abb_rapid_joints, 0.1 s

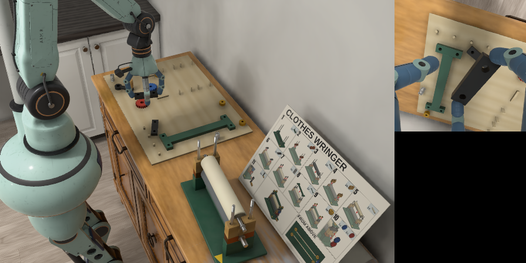R joints -8 1 135 -10 43 -59, 304 14 205, -3 -12 -99, 26 96 -12, 74, tips 0 -37 145, 44 21 146, -45 21 146. Torso joints 322. Base. Camera -50 -1070 1061, 33 67 -67, 90 -44 1
MoveAbsJ [-8.1,1.1,135.3,-10.3,42.9,-58.9], vmax, fine, tool0;
g_MoveTo 74.2;
Set_thumb [0.0,-36.8,145.2];
Set_index [44.2,20.8,146.3];
Set_middle [-44.9,21.2,146.4];
Set_torso [321.5];
Set_base [0.0,0.0,0.0];

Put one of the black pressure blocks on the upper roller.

MoveAbsJ [2.4,-1.0,135.1,-11.0,44.3,-70.2], vmax, fine, tool0;
g_MoveTo 59.5;
Set_thumb [0.0,-36.6,145.1];
Set_index [32.3,18.6,145.2];
Set_middle [-31.7,17.9,145.4];
